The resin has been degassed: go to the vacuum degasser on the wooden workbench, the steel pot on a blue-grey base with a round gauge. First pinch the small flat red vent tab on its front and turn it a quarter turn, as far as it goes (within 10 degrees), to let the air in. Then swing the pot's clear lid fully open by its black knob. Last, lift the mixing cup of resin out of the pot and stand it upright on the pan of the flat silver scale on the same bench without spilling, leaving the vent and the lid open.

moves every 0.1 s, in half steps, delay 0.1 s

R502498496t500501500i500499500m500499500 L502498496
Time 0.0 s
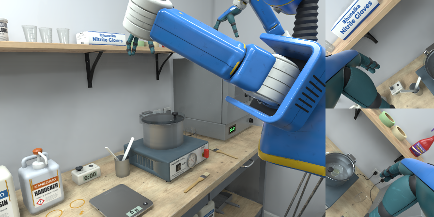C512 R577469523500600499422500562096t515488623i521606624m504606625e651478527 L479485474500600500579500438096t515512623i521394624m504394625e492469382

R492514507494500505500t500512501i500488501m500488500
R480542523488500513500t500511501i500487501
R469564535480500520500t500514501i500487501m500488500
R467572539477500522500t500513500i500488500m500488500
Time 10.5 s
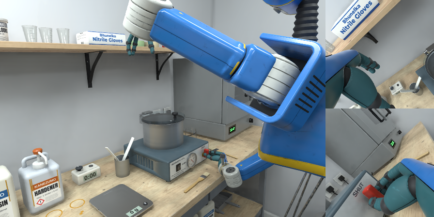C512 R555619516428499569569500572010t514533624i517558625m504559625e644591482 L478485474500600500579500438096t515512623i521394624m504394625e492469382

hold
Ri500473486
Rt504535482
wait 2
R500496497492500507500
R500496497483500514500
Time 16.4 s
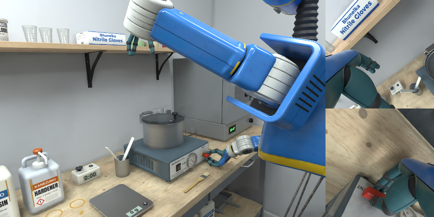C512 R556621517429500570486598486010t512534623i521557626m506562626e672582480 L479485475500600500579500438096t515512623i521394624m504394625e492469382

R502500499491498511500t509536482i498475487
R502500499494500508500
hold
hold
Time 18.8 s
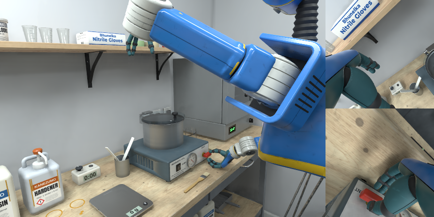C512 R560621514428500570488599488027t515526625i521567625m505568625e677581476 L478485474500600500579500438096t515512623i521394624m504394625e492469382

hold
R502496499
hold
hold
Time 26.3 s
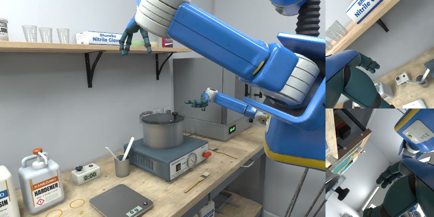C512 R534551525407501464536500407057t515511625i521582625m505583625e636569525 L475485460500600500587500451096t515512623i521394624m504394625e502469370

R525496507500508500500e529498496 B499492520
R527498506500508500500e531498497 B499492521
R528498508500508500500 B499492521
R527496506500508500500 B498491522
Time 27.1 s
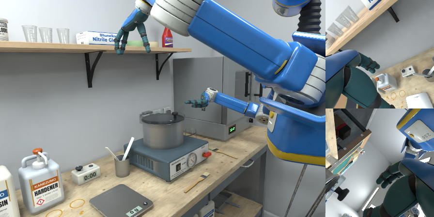C512 R534551525407501464536501407057t515511625i521582625m505583625e639569530 L474485448500600500592500462096t515512623i521394624m504394625e512469362

R529496509500510500500 B498490524
R532496509500510500500 B498490525
R532496509500510500500e537498491 B498490525
R533496508500510500500e537498491 B499490525
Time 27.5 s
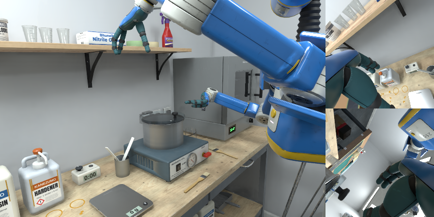C512 R534551525407501464536500407057t515511625i521582625m505583625e640570533 L474485441500600500595500468096t515512623i521394624m504394625e518469357

R533498508500510500500e538498488 B499490525
R532498509498510501500e536502487 B499490526
R532496509500510500500 B498489527
R533498511500510500500 B498490526
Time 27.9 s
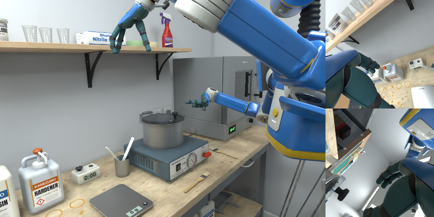C512 R534551525407500464536500407057t515511625i521582625m505583625e641570536 L474485433500600500597500475096t515512623i521394624m504394625e524469354

R535496510501512502500 B498490526
R535496510501512502500 B499489527
R533496508500510500500 B499489527
R533498511500510500500 B499489527
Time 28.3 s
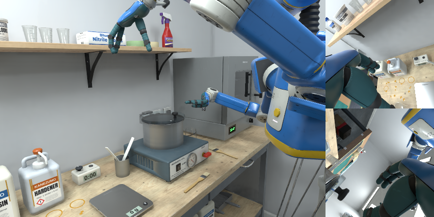C512 R534551525407501464536501407057t515511625i521582625m505583625e642570538 L475485426500600500598500483096t515512623i521394624m504394625e531469350

R535500512500512500500e541498483 B498490527
R535498510500512500500e542496485 B498489527
R536496508500510500500e539496484 B498489527
R536494508498510501500e537500481 B499489527
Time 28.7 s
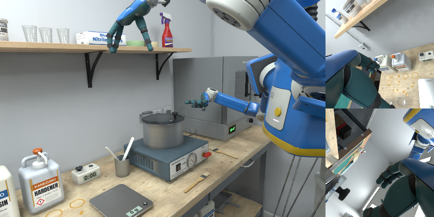C512 R534551525406501465535500406057t515511625i521582625m505583625e643570540 L477485418500600500600500490096t515512623i521394624m504394625e539469347

R533496511498510501500e537500481 B499490527
R533498511500510500500 B499490526
R532498509500512500500 B498489526
R533498508500512500500 B498489526
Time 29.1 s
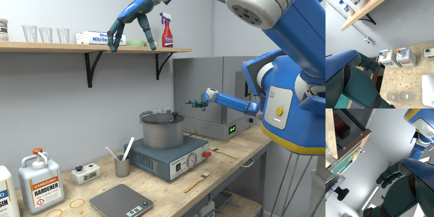C512 R534551525407501464536500407057t515511625i521582625m505583625e644569542 L479485411500600500600500498096t515512623i521394624m504394625e546469345

R533496511500510500500 B498490526
R536496511501510502500 B499490525
R535496510500510500500 B499490525
R532498509500510500500e538494480 B499490525
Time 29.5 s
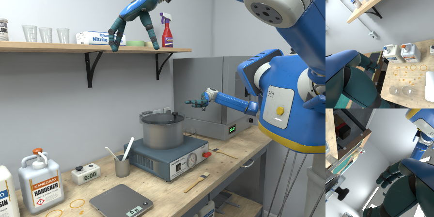C512 R534551525406500465535500406057t515511625i521582625m505583625e644570542 L482485404500600500600500505096t515512623i521394624m504394625e553469343

R529498509500510500500e535492483 B498491524
R531498508501510502500e534494481 B498490524
R532496509500510500500e533496480 B499491524
R532496509500510500500e533496480 B499491523
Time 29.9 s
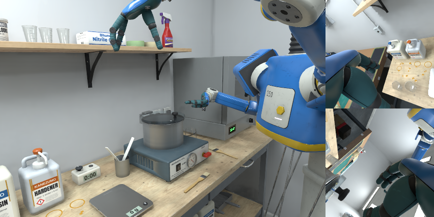C512 R534551525406501465535501406057t515511625i521582625m505583625e645568543 L484485398500600500599500512096t515512623i521394624m504394625e560469342

R529498509500508500500e531496478 B499491522
R528498508501508502500e530496479 B498491522
R528496508500508500500 B499491522
R528498508500508500500 B499492521
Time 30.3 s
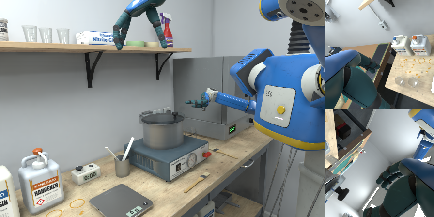C512 R534551525407501464536501407057t515511625i521582625m505583625e645567544 L488485392500600500598500519096t515512623i521394624m504394625e567469341

R528496508500508500500 B499492520
R525498507500508500500 B499493519
R525496507500508500500 B499492519
R525498507500508500500 B499493518
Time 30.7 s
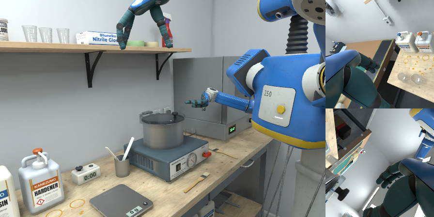C512 R534551525407501464536500407057t515511625i521582625m505583625e645567543 L491485387500600500597500524096t515512623i521394624m504394625e572469341

R522498507498506501500 B499493517
R522498507498506501500e525492483 B499494516
R521496506501506502500 B499493516
R521496506501506502500 B499494515
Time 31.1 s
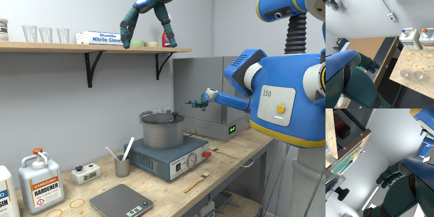C512 R534551525407500464536500407057t515511625i521582625m505583625e645565543 L493485383500600500596500529096t515512623i521394624m504394625e577469341

R521496506500506500500 B499494514
R518498506500506500500 B499495513
R518498506500506500500 B499495513
R517498504 B499496512
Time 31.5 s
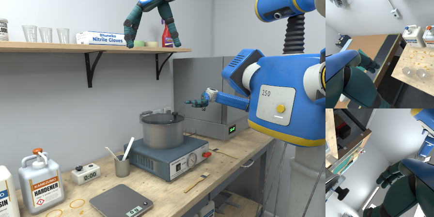C512 R534551525406501465535500406057t515511625i521582625m505583625e645565543 L496485380500600500594500533096t515512623i521394624m504394625e581469341

R515496503500504500500 B499496510
R514496504500504500500 B500496509
R514498504500504500500 B500496509
R511498504 B499497508
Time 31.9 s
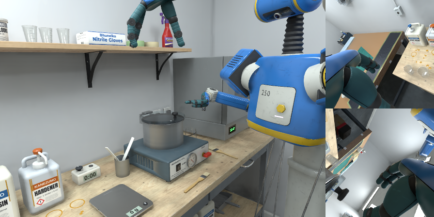C512 R534551525407501464536500407057t515511625i521582625m505583625e645564542 L498485377500600500593500536096t515512623i521394624m504394625e584469342

R511498504500502500500 L503498500 B499497507
R511496504500504500500 B500498506
R510496502 B500498505
R507498499 B500499504
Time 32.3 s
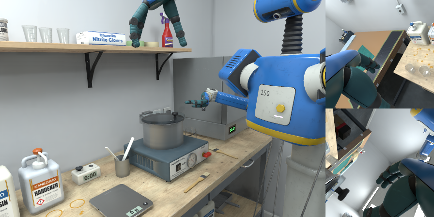C512 R534551525406501465535500406057t515511625i521582625m505583625e645564542 L499485377500600500593500537096t515512623i521394624m504394625e586469342

R507498499 B500499503
B500499502
hold
hold
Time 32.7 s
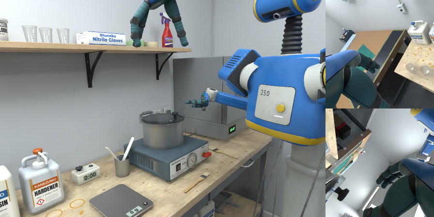C512 R534551524407501464536500407057t515511625i521582625m505583625e645564542 L500485376500600500592500538096t515512623i521394624m504394625e587469342

hold
Re494514490
Re479538473
Re466558458
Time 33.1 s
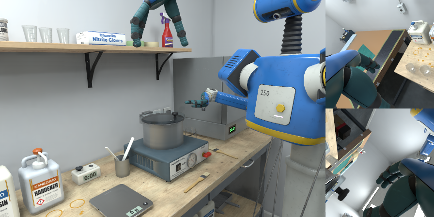C512 R534551525407501464536500407057t515511625i521582625m505583625e644567540 L500485376500600500592500538096t515512623i521394624m504394625e587469342

Re458562454
Re454560456
Re461544465
hold
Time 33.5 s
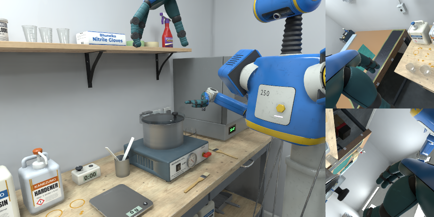C512 R534551525407501464536500407057t515511625i521582625m505583625e635578531 L500485376500600500592500538096t515512623i521394624m504394625e587469342

hold
hold
R496506498
R485514495
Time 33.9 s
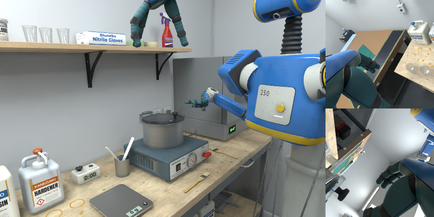C512 R534551525407501464536500407057t515511625i521582625m505583625e635579530 L500485376500600500592500538096t515512623i521394624m504394625e587469342

R479520491
R479520491
R481520493
R481518493
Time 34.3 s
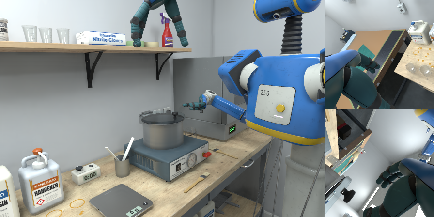C512 R529556523407501464536500407057t515511625i521582625m505583625e631581529 L500485376500600500592500538096t515512623i521394624m504394625e587469342

R482516492
R482514492
R479512491
R474510491
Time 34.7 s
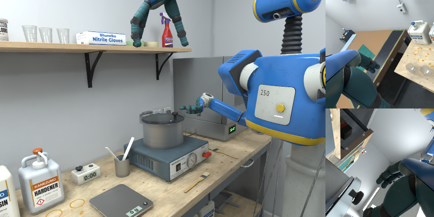C512 R525559522407501464536500407057t515511625i521582625m505583625e628583529 L500485376500600500592500538096t515512623i521394624m504394625e587469342

R472508490
R474508488
R475506490
R474504488
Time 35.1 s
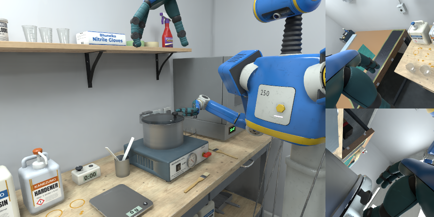C512 R519561520407501464536500407057t515511625i521582625m505583625e624585529 L500485376500600500592500538096t515512623i521394624m504394625e587469342

R474500488
R478500490
R486498493
hold
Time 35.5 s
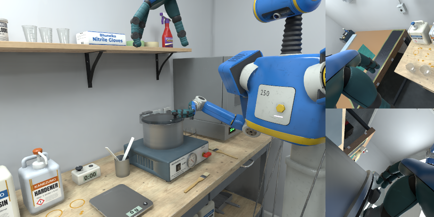C512 R514562517407501464536500407057t515511625i521582625m505583625e619586530 L500485376500600500592500538096t515512623i521394624m504394625e587469342

hold
R504498499498500501500
hold
hold
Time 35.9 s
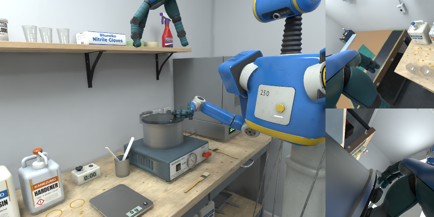C512 R514562517407500464536500407057t515511625i521582625m505583625e619587529 L500485376500600500592500538096t515512623i521394624m504394625e587469342

Rt500507500i500495500m500495500
hold
R504496499i500495500m500495500
Rt500504500i500495500m500495500
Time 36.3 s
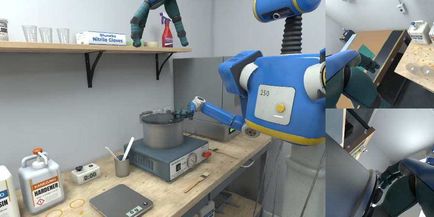C512 R513562517407500464536500407048t515516625i521578625m505579625e619587529 L500485376500600500592500538096t515512623i521394624m504394625e587469342

Rt500504500i500495500m500495500
Rt500504500i500495500m500495500
Rt500504500i500496500m500495500
Rt500505500i500496500m499495500
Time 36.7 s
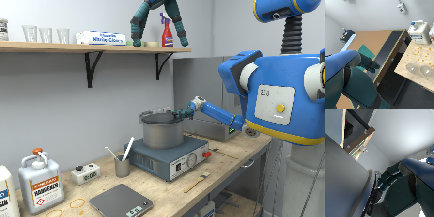C512 R514562517407500464536500407036t515521625i521572625m505573625e620587529 L500485376500600500592500538096t515512623i521394624m504394625e587469342

Rt500505500i500496500m499495500
Rt500505500i500496500m500495500
Rt500505500i500496500m500495500
Rt500500499i500496500m500495500
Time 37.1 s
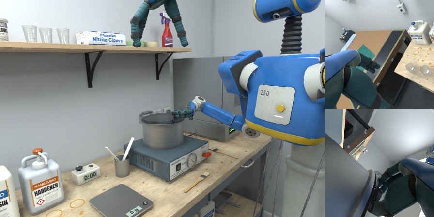C512 R514562517407500464536500407028t515525625i521568625m504567625e620587529 L500485376500600500592500538096t515512623i521394624m504394625e587469342

Ri500501500m500495500
R502498499t501508498i500496499m500498499
Rt502522495i499489497m500495498
Rt503527492i499485495m500494497
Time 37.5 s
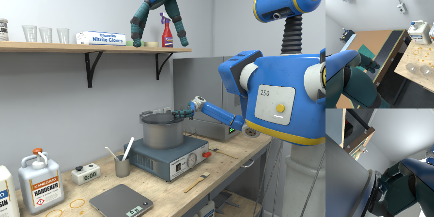C512 R514562517407500464536500407024t515526624i521566625m504564625e619587529 L500485376500600500592500538096t515512623i521394624m504394625e587469342

Rt503527491i499485495m501493497
Rt504529490i499483494m501491496
Rt504530489i499481494
Rt505532487i499480493m501490496
hold
R503496497
R503492497499500498500
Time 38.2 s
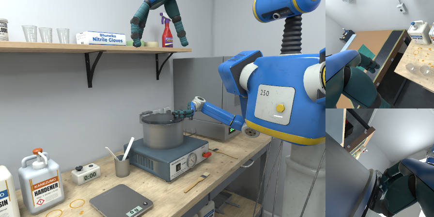C512 R513562517407500464536500407021t515529624i522566625m504564625e619587529 L500485376500600500592500538096t515512623i521394624m504394625e587469342

R503488497497500497500
R503482497496500495500
R503480497496500495500
R503480497495500497500i497479492
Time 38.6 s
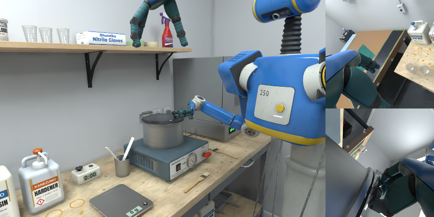C512 R513560518407503464536497407020t515529624i523566625m504563625e619586531 L499485376500600500592500538096t515512623i521394624m504394625e587469342

R503478497495500497500
R503478497495500497500
R503480497495500494500
R504482499493500495500
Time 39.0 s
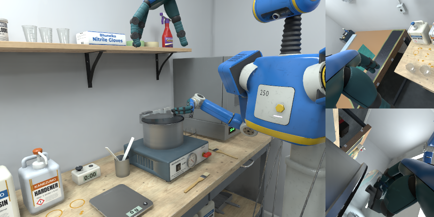C512 R513558518407504464536493407020t515529624i521566625m504562625e618586532 L499485376500600500592500538096t515512623i521394624m504394625e587469342

R504480499495500497500
R503480497495500497500
R504482499496500495500
R504482499493500495500
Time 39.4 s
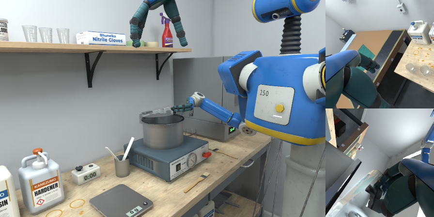C512 R512555519407507464535488407020t515529624i521566625m504562625e617585534 L499485376500600500592500538096t515512623i521394624m504394625e587469342

R503482497493500495500
R503480497495500497500
R504480499495500497500
R503480500495500497500
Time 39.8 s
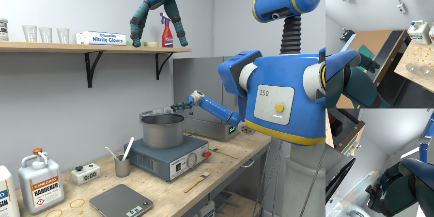C512 R512552519407508464535484408020t515529624i521566625m504562625e616585536 L499485376500600500592500538096t515512623i521394624m504394625e587469342

R504480499495500497500
R504482499496500495500
R504482499495500494500
R503482500493500495500
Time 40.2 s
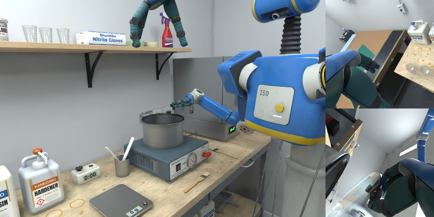C512 R511550520408511463534480408020t515529624i521566625m504562625e615584538 L499485376500600500592500538096t515512623i521394624m504394625e587469342

R504484499
R506488498
hold
hold
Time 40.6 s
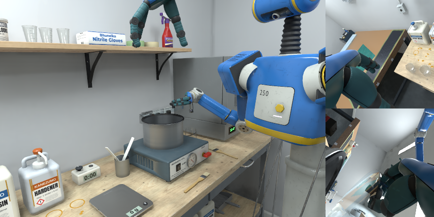C512 R511549520408511463534478408020t515529624i521566625m504562625e615584539 L499485376500600500592500538096t515512623i521394624m504394625e587469342

hold
R501480502495500494500e494492518
R497468505488500489500e488488529
R494460508487500488500
R494460508485500486500
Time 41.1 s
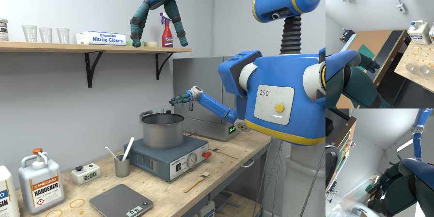C512 R510545521408514462533471410020t515529624i521566625m504562625e613582543 L500485376500600500592500538096t515512623i521394624m504394625e587469342

R492460509487500488500
R492462512487500488500
R492462512487500488500
R489462512485500486500
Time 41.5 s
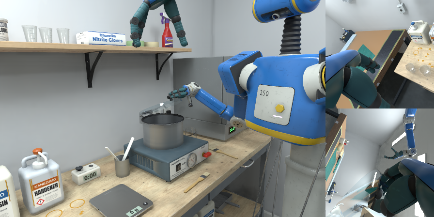C512 R507538524410520461529460413020t515529624i521566625m504562625e609579549 L499485376500600500592500538096t515512623i521394624m504394625e587469342

R489464512485500486500
R489464515485500486500
R489466515487500488500
R489466515487502488500
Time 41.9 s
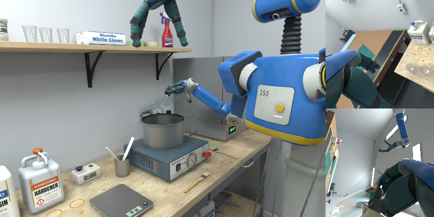C512 R504532527413525458525449418020t515529624i521566625m504562625e604576554 L499485376500600500592500538096t515512623i521394624m504394625e587469342

R488466516487502488500e484480524
R488468516487500488500e484478524
R486468517487500488500e481480524
R484468519484500488500e479482521
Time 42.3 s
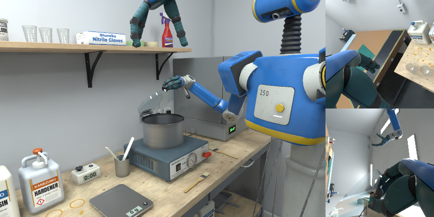C512 R500528530415529456520441422020t515529624i521566625m504562625e601572559 L499485376500600500592500538096t515512623i521394624m504394625e587469342

R484470519485502486500
R484472519485500486500
R483472520487500488500
R483472520487500488500
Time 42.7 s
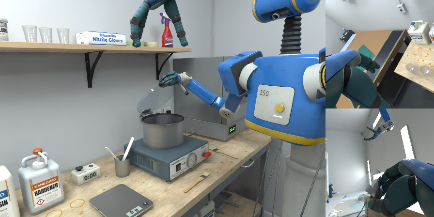C512 R496523534418532453515432428020t515529624i521566625m504562625e597568563 L500485376500600500592500538096t515512623i521394624m504394625e587469342

R481474521487502488500
R483476520487502488500
R492484512i499478492m501492497
R500490503
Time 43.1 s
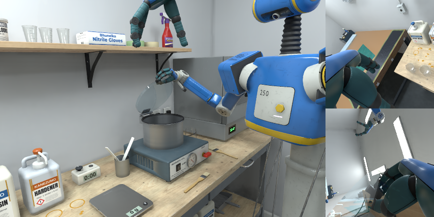C512 R492520538420535451509426433020t515529624i522566625m504562625e593564566 L499485376500600500592500538096t515512623i521394624m504394625e587469342

hold
hold
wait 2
R495488507495500494500
R486482517488500489500
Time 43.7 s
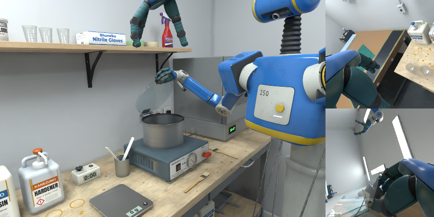C512 R492519538421536451508425434020t515529624i523566625m504562625e593564566 L500485376500600500592500538096t515512623i521394624m504394625e587469342

R480478523485500486500t505531488i497478491m500493497e480476517
R480478523487500488500e482476516
R478480524487500488500e481476514
R478482524487500488500
